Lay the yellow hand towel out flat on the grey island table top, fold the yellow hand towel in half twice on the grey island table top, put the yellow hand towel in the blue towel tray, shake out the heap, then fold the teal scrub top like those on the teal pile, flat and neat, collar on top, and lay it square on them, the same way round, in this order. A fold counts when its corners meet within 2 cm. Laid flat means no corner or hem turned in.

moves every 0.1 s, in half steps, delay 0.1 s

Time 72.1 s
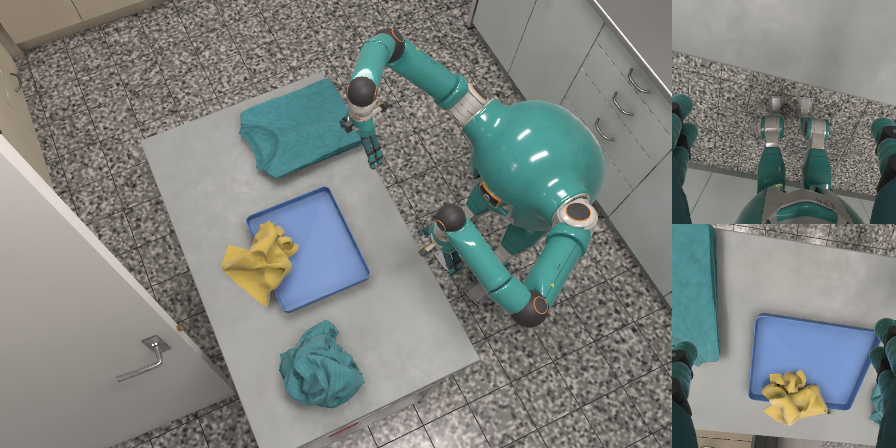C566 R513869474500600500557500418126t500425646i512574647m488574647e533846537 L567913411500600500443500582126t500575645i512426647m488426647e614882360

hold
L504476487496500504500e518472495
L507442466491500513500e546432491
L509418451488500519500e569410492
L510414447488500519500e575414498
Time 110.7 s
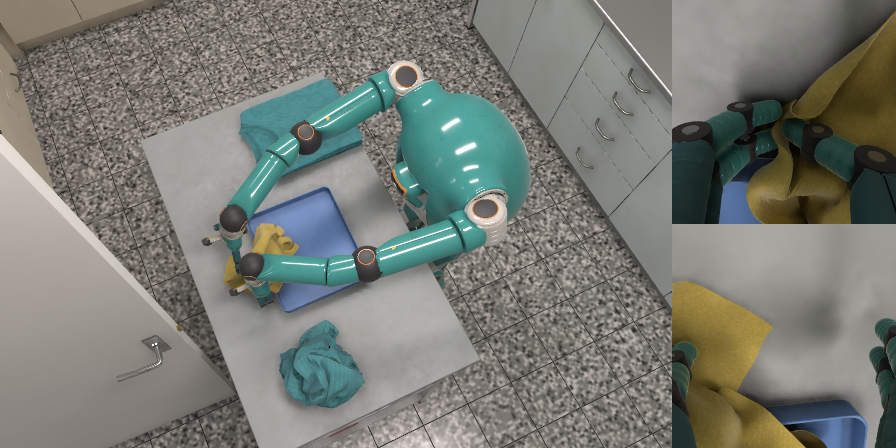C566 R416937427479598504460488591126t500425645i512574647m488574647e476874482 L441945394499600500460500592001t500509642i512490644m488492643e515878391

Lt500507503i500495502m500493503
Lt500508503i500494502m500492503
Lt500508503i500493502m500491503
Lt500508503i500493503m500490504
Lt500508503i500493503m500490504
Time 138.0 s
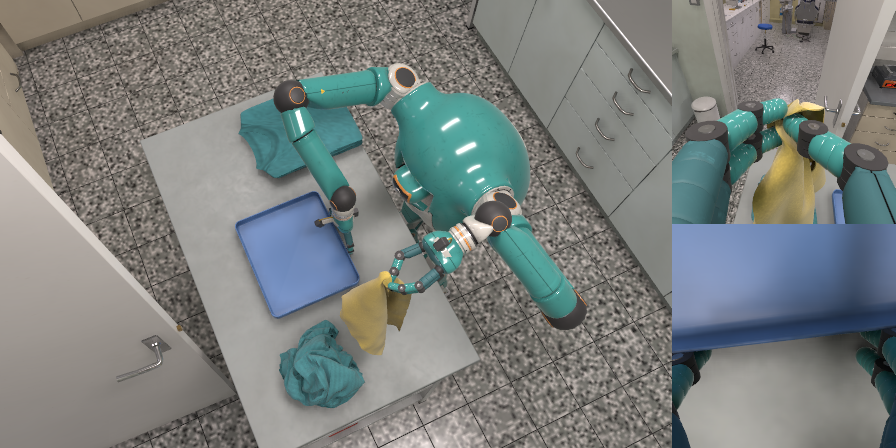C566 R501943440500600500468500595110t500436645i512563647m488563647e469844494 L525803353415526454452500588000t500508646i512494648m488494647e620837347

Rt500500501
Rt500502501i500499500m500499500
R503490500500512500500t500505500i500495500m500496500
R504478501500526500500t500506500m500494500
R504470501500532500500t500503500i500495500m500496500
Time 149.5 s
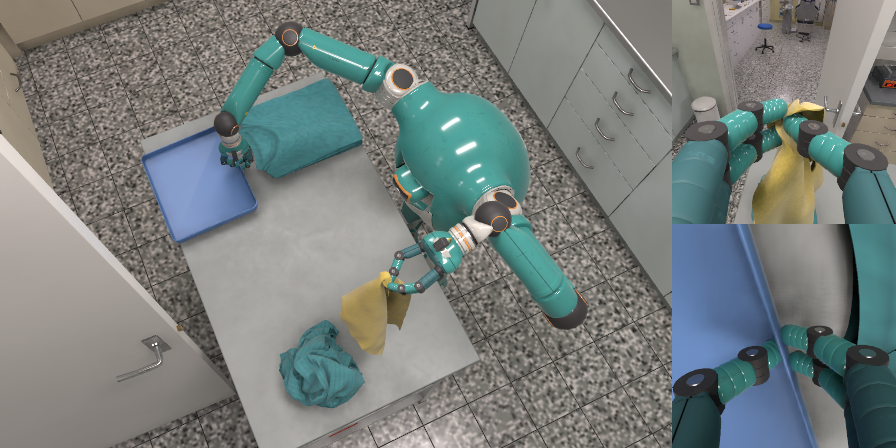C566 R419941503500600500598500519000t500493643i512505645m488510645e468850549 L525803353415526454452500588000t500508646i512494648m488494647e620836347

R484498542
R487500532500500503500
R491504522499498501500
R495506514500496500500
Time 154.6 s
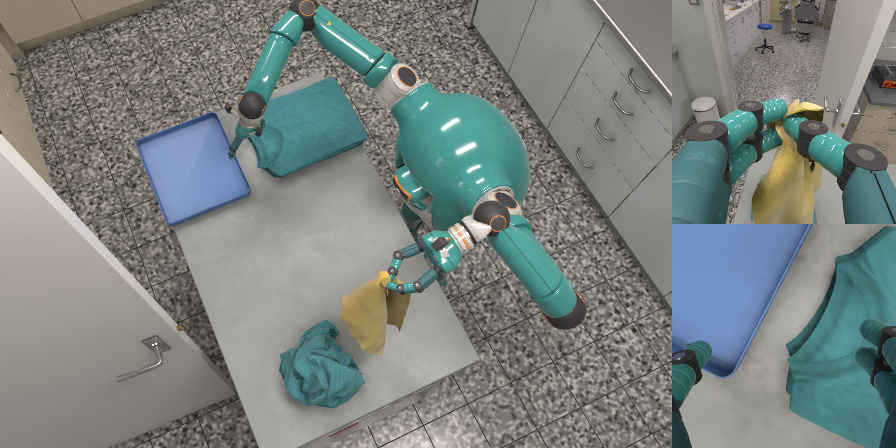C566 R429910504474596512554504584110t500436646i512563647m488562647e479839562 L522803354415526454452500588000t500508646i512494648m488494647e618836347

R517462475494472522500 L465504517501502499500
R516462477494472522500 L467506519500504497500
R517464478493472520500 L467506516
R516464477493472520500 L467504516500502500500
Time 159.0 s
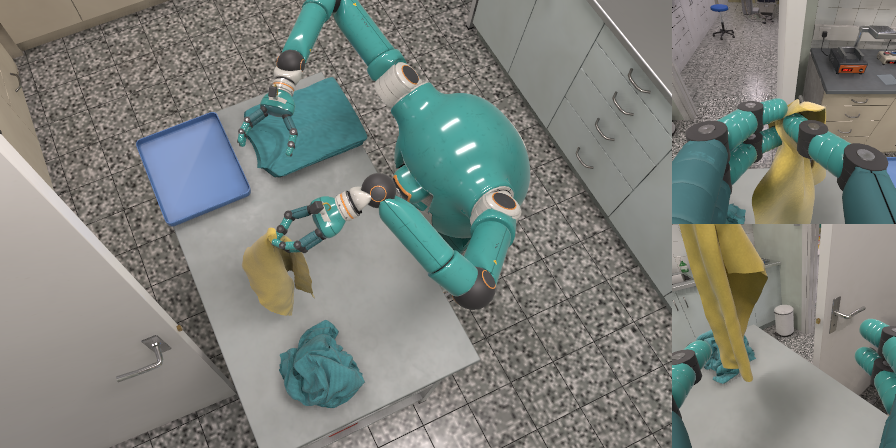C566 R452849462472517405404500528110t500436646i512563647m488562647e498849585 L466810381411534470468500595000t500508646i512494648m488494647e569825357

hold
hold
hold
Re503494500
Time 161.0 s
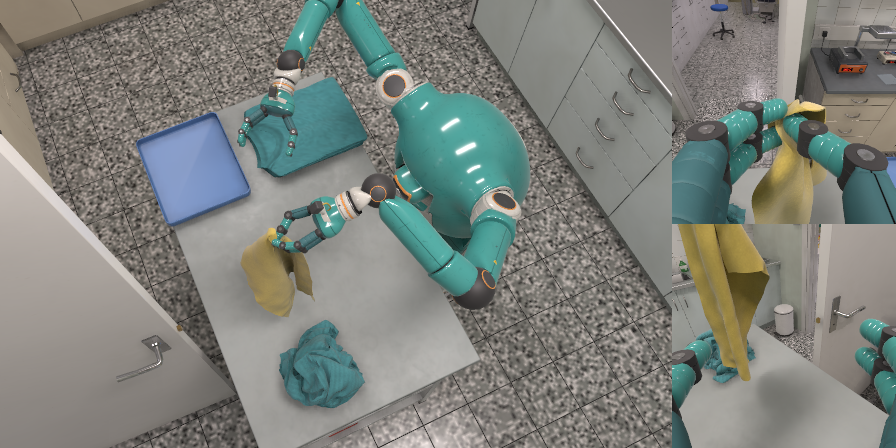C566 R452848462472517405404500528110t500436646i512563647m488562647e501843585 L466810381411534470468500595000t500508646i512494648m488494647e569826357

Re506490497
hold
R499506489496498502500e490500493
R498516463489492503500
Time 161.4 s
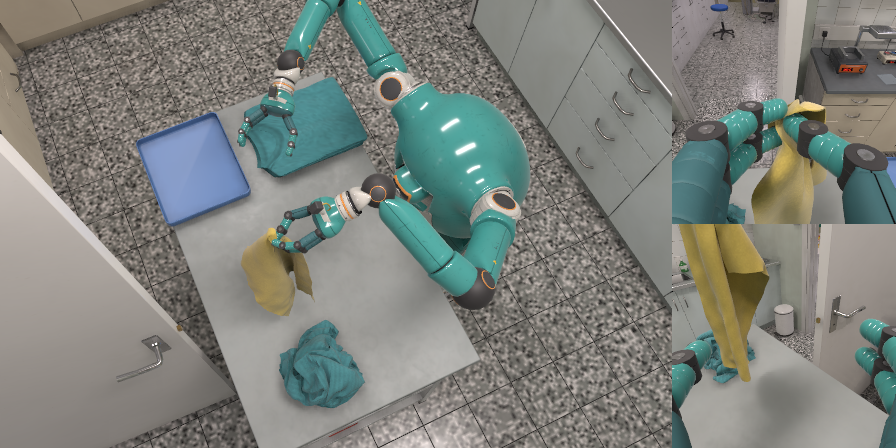C566 R452849461473516405404500528110t500436646i512563647m488562647e501842584 L466810381411534470468500595000t500508646i512494648m488494647e569826357

R495532446485490502500
R493536439482488502500
R497530438480488504500
R498532439480488504500
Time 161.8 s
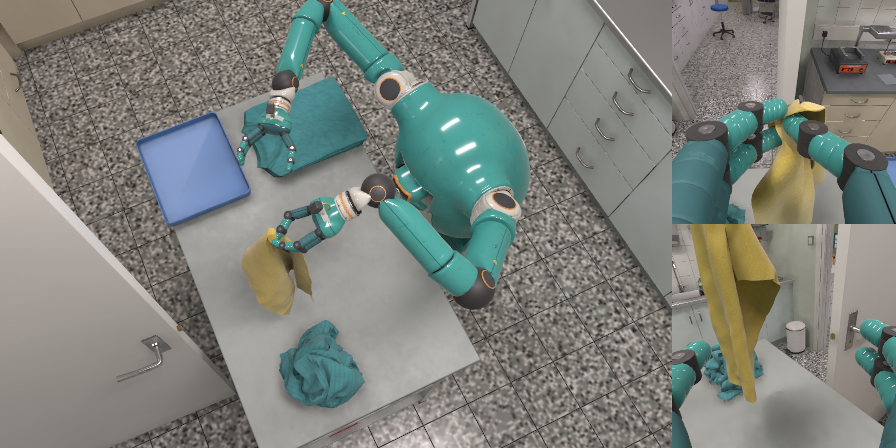C566 R451855449481503402402501519110t500436646i512563647m488563647e486856578 L466810381411534470468500595000t500508646i512494648m488494647e569825357

R497532441480488504500
R493534442482488502500
R491532441482488502500
R494532441480488504500
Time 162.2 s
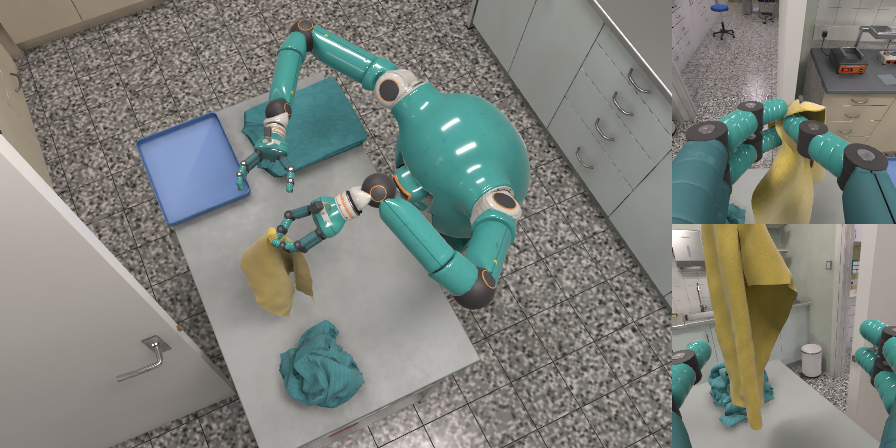C566 R451862436490489401400501510110t500436646i512563647m488562647e474880566 L466810381411534470468500595000t500508646i512494648m488494647e569825357

R496534442479490502500
R494534441479490502500
R496526451485490502500
R500514473
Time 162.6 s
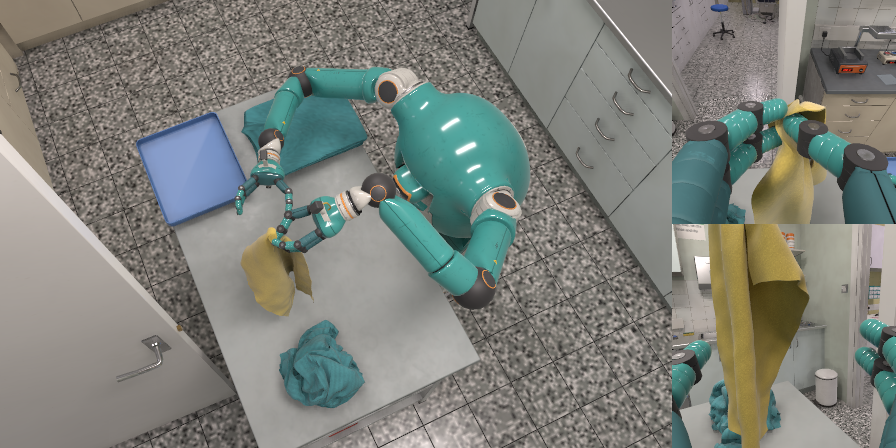C566 R450868425497476403400500503110t500436646i512563647m488562647e472904551 L466810381411534470468500595000t500508646i512494648m488494647e569825357

R501502493497500500500
hold
hold
hold
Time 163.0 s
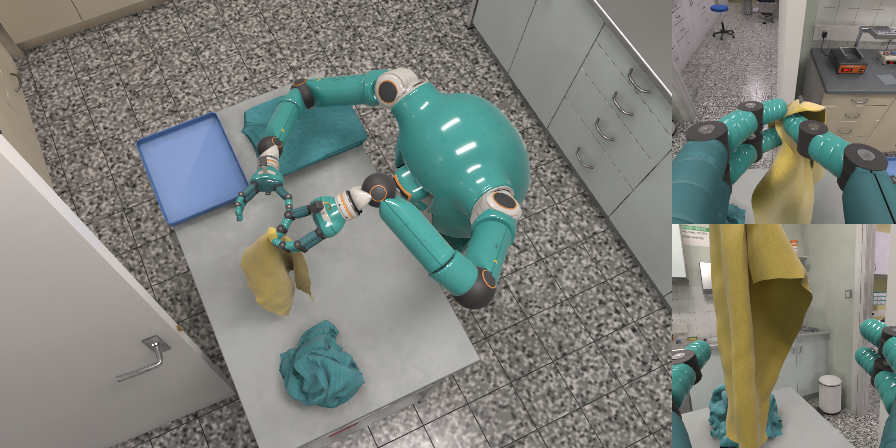C566 R450868423498474403400500502110t500436646i512563647m488562647e473912545 L466810381411534470468500595000t500508646i512494648m488494647e569825357

R500500500500498500500t500501500i500499500 L500500500500502500500
R504494501493494499500t500504500i500498500m500499500 L500494506500512500500
R507492504486490498500t500511501i500492501m500493501 L502490513500522500500
R509490505483490498500t500504500i500495500m500496500 L502490513500528500500
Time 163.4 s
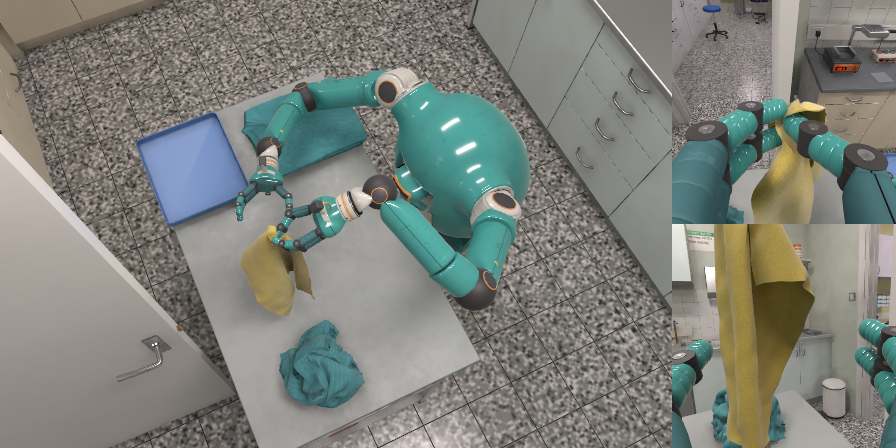C566 R451867424502469405400500498103t500440646i512560647m488561647e476918542 L466809383409534477476500597000t500508646i512494648m488494647e570826355

R510490507483490498500i500495500m500497500 L502488513500530500500
R510488507481488497500t500499499i500496499m500498499 L501488514500530500500
R500500500500500500500t500504499i500496499m500493499 L500502500500498500500
Rt500508500i500495500m500497500
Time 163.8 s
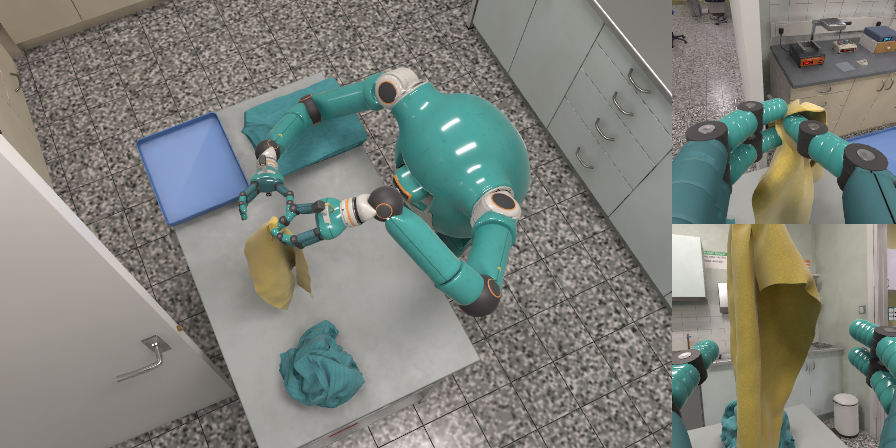C566 R452866424505464407400501495096t500442646i512554647m488557647e478922538 L466807385406535493492500600000t500508646i512494648m488494647e572829353

Rt500503500i500496500m500495500
Rt500502500m500496500
Rt500501500
Rt500502500 L500498500
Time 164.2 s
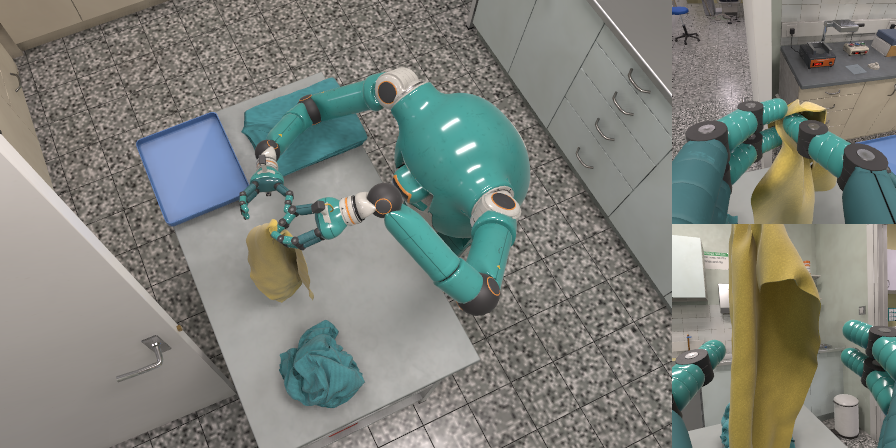C566 R452866424505464407400501495086t500447646i512550646m488550647e478923538 L466808384407534486486500599000t500508646i512494648m488494647e571828354

Rt500505500i500494500m500495500
Rt500510500i500490500m500491500
Rt500501500i500501500m500501500
Rt500497500i500504500
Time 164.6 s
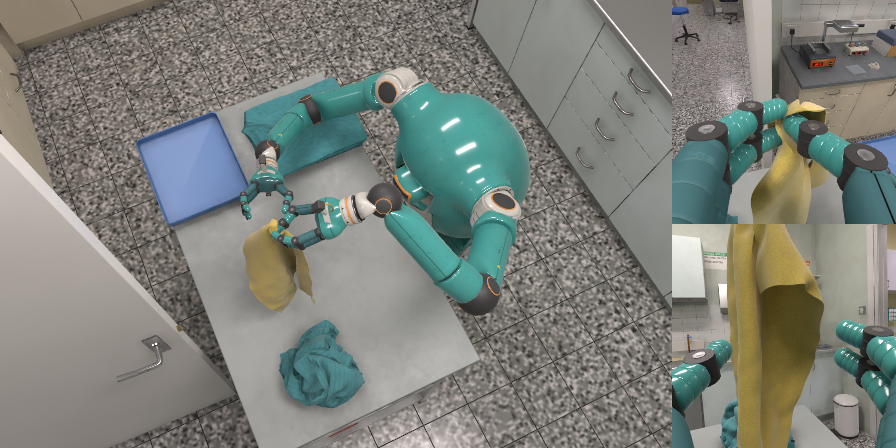C566 R452866424505464407400501495073t500454646i512544646m488545647e478923538 L466808384407534486486500599000t500508646i512494648m488494647e571828354

Rm500505500
hold
hold
hold
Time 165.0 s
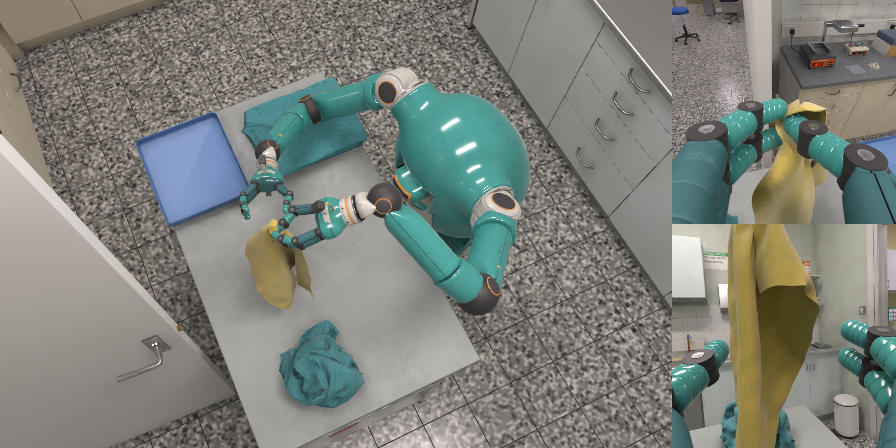C566 R452866424505464407400501495083t500449646i512549646m488549647e478923538 L466808384407534486486500599000t500508646i512494648m488494647e571828354

Re493486510
Re487474520
Re486470522
Re488474519
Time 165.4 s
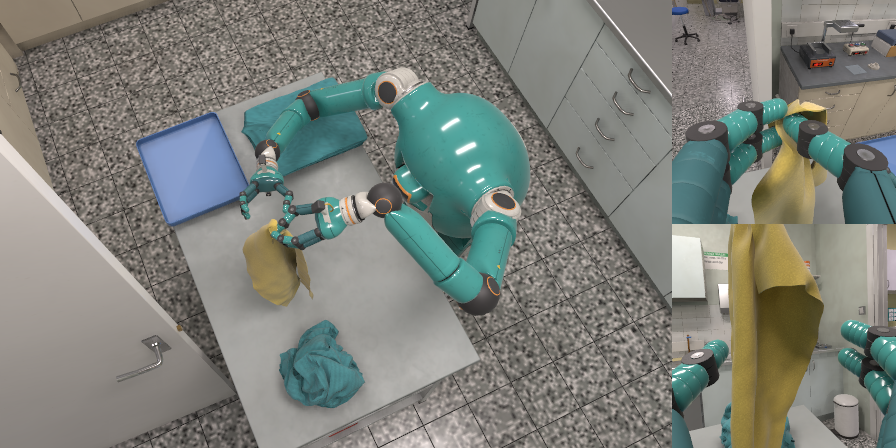C566 R452866425505464407400501495083t500449646i512549646m488549647e476918541 L466808384407535486486500599000t500508646i512494648m488494647e571828354

Re490474518
Re491476516
hold
hold
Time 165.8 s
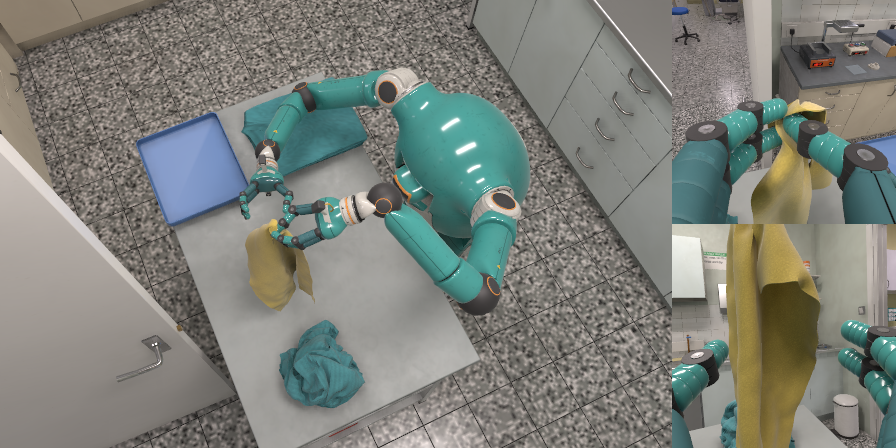C566 R452866425505464407400501495083t500449646i512549646m488549647e474914544 L466808384407534486486500599000t500508646i512494648m488494647e571828354

hold
hold
R500476506t500498500i500502500m500502500 L500478506500506503500
R502454510t500501500i500500501m500499500 L502456510499510504500
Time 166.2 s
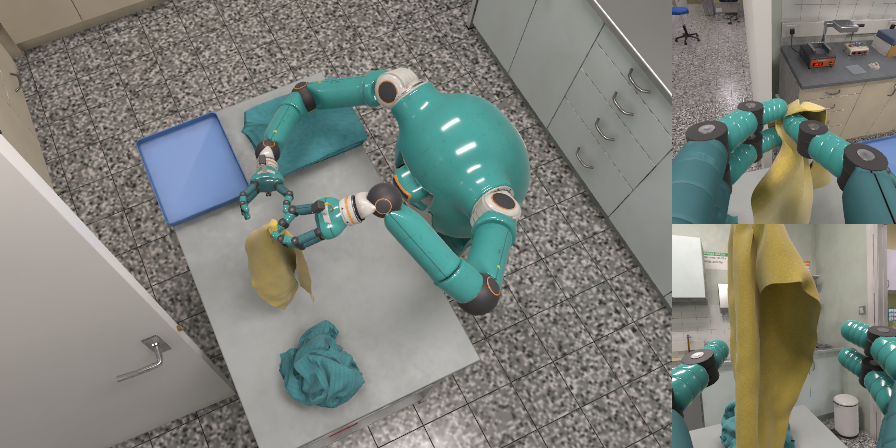C566 R452866425505464407400501495083t500449646i512549646m488549647e474914544 L466808384407534487486500599000t500508646i512494648m488494647e571828354

R505442510499498501500t500501500m500499500e485468505 L504448514500514506500
R505446510t500503500i500497500m500497500 L504452514500514506500
R506446508t500506500i500495500m500496500e486472501 L503450511500514506500
R506444508500498500500t500503500i500498500m500497500 L503448511500514506500
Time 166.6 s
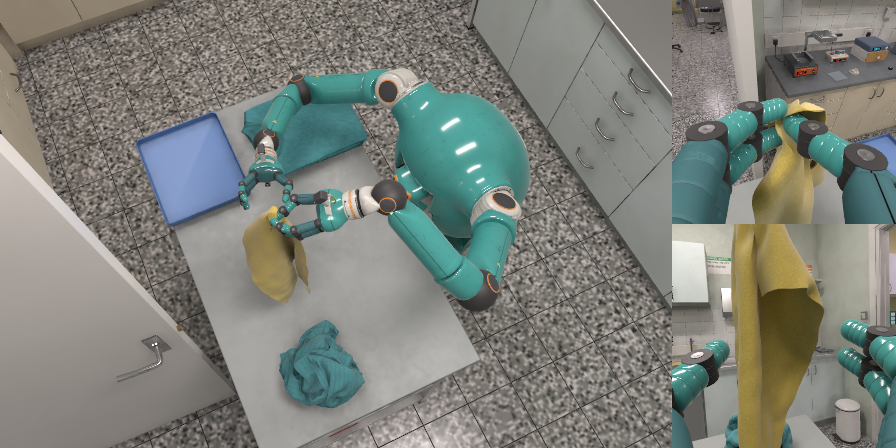C566 R453852427506464407400500494079t500452646i512548647m488548647e470905546 L467795387405530497497500600000t500508646i512494648m488494647e570825356

R505444507t500503500i500497500m500497500 L502450513500514506500
R503440508497498500500t500511500i500491500m500491500 L501450514499514504500
R503444508t500502500i500496500m500497500 L499450513499512504500
R503448508497498500500t500501500i500497500m500497500 L502452513500514506500
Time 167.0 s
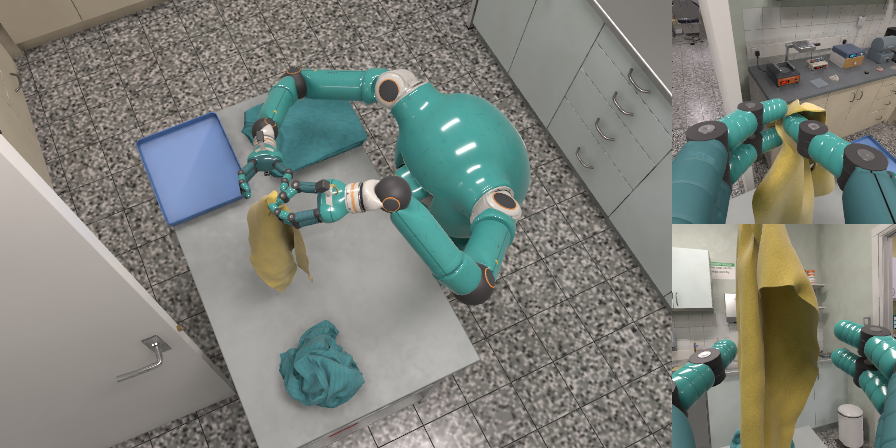C566 R454840429507463408400500492065t500459646i512541647m488541647e467897546 L467784390404527507507500600000t500508646i512494648m488494647e567823359

R507456507494494500500t500498500 L501458511502520504500
R512466505489492498500 L499466507502526504500
R513470504486490498500t500505500i500496500m500496500 L497470506502528504500
R513470504484490499500t500503500i500497500m500497500 L497472503502528504500
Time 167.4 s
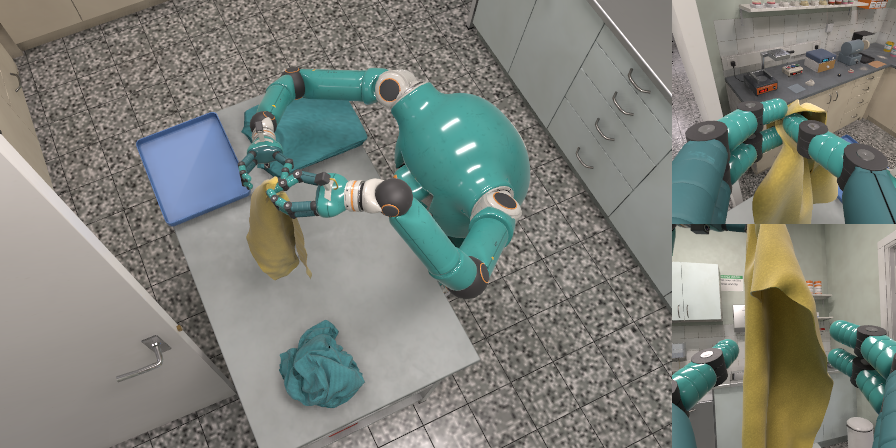C566 R456831430512456411401500487066t500458646i512541647m488541647e466898542 L467776393406524524525500597000t500508646i512494648m488494647e564822362

R512468505483490498500t500506499i500495499m500495499 L497472506502530504500
R512470505484490497500t500513498i500489499m500489499 L496472507502530504500
R512470505484490497500t500503500i500497500m500497500 L496470507502528504500
R512470505486490498500t500498500m500501500 L497472506502526504500
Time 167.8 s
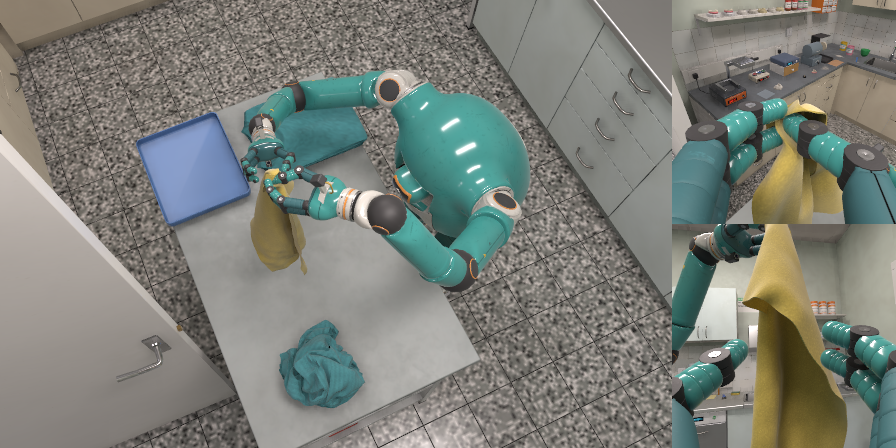C566 R459824431517446418402500479047t500468645i512533646m488533646e467903534 L467770395413521544545500589000t500508646i512494648m488494647e558821367

R506482503t500495501 L499484504500516503500
R503494500497498500500i500502500m500502500
L501498501
R500500500 L501498499500500500500
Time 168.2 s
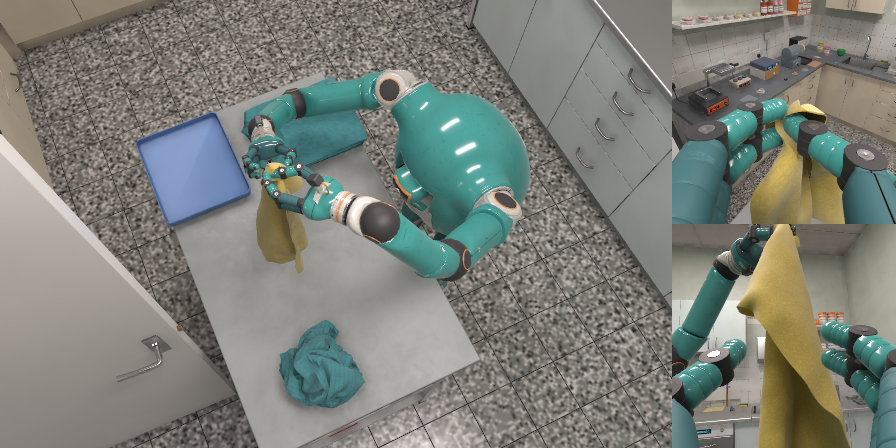C566 R460822431519443420403500477055t500463646i512535647m488536646e467905531 L467768395416520550551500586000t500508646i512494648m488494647e556819371

hold
hold
hold
hold
